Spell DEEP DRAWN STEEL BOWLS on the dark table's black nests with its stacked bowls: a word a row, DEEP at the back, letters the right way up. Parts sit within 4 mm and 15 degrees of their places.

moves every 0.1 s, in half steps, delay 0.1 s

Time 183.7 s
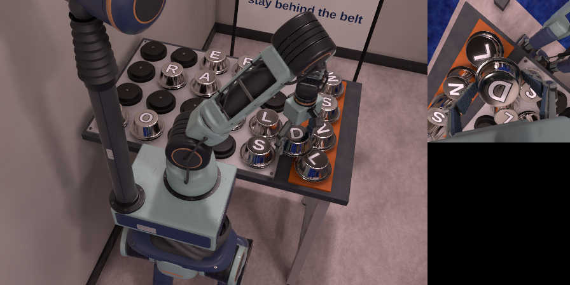C550 R567758473501600500418500443116e546623419

R396500581501506502500e482492566
R397500579500508500500e485496564
R394500581502508501500
R394500581501506502500
R394500581501506502500
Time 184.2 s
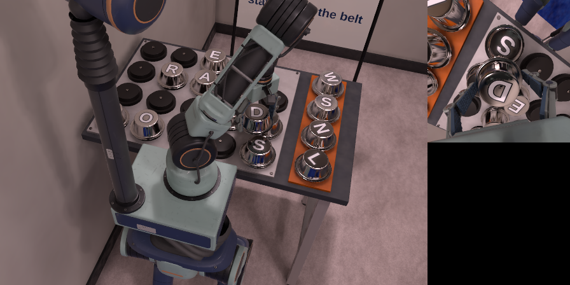C550 R539758495501600500414500449116e540622438

R396500581501508502500
R397500579502506501500
R394500581502506501500e475520576
R394500581502506501500e475526576
R397498579502508501500
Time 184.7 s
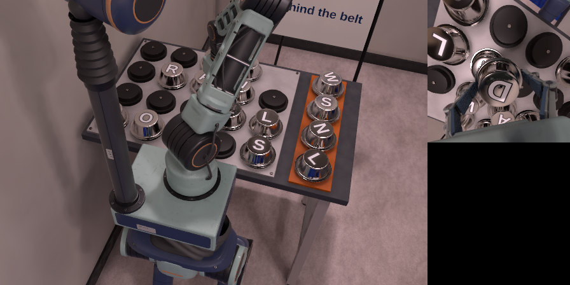C550 R510758517501600499411500455116e533626460

R397498579501508502500
R397500579502506501500
R397500579502506501500
R394500581502506501500e449544570
R393500583502508501500e446550569
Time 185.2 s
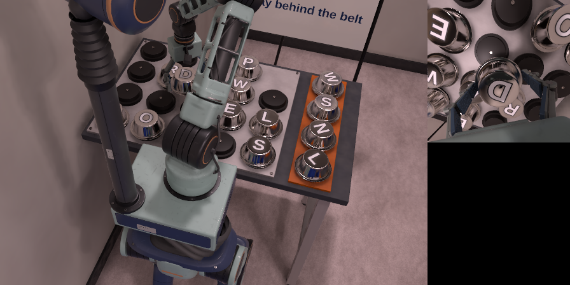C550 R482758539500600499408500461116e520636480

R396500581502508501500e439550565
R394498581502506501500e431552561
R397500579504506501500e427558555
R397504578504506501500e422564550
R413522566502506501500
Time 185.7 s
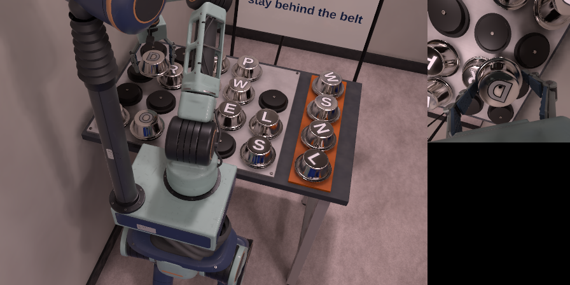C550 R453759560500600499405500467116e501652496

R434542551502506501500
R466552529
R490550512
R503540503
R504534499
